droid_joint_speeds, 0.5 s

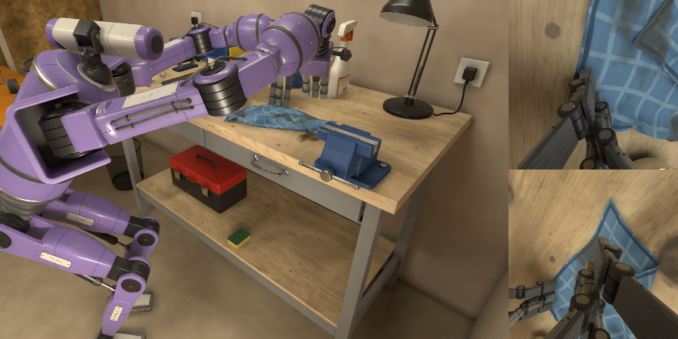R joints 141 40 -74 53 -73 83 68, 766 94 1008, 14 38 -91, -32 -86 -41, 0. L joints 124 78 -71 75 115 -98 5, 674 253 917, -12 -28 -95, -38 -87 30, 0. Torso joints 235. Camera 516 -917 1397, 5 83 -55, 100 -6 0

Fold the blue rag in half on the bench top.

[0.00, 0.00, 0.00, 0.00, 0.00, 0.00, 0.00, 1.00, -0.03, -0.09, 0.02, -0.32, 0.05, -0.07, -0.14, 1.00, 0.000]
